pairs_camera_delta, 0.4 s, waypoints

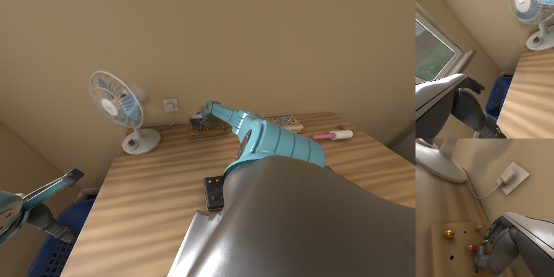R -70 -66 902, -5 72 70, -75 -48 44, 10, tips 18 30 106, 18 65 107, 7 44 74. L -335 185 299, 0 75 67, 93 25 -28, 96, tips 15 12 123, 21 -106 124, 4 -106 125. Base. Head -68 42. Camera 562, 0 -75 -67

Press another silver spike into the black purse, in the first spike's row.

R: position x=+1 y=+1 z=+2 rotation rx=+0.0 ry=-0.1 rz=-0.3 grip=-7 thumb thumb_x=-1 thumb_y=+4 thumb_z=+0 index index_x=+0 index_y=-6 index_z=+0 middle middle_x=+0 middle_y=+0 middle_z=+0 | L: position x=-1 y=-1 z=+0 rotation rx=+0.0 ry=-0.1 rz=+0.1 | base forward=+0 left=+0 turn_left=+0.0 | head pan=+0.1 tilt=+0.1
